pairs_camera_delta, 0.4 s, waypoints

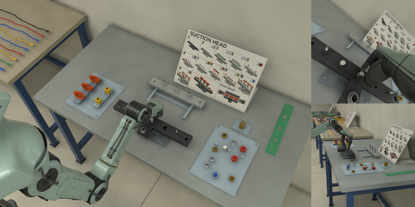R -20 71 1476, 4 58 81, 53 -70 48, 6, tips 20 37 148, 22 71 151, 8 54 76, -13 51 68. Base. Camera 1326, -4 -59 -81

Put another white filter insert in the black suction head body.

position x=+1 y=-4 z=-5 rotation rx=-0.1 ry=+0.2 rz=+0.9 grip=+4 thumb thumb_x=+1 thumb_y=-4 thumb_z=+0 index index_x=-1 index_y=+4 index_z=-1 middle middle_x=+0 middle_y=-1 middle_z=+0 ring ring_x=-1 ring_y=+0 ring_z=+0
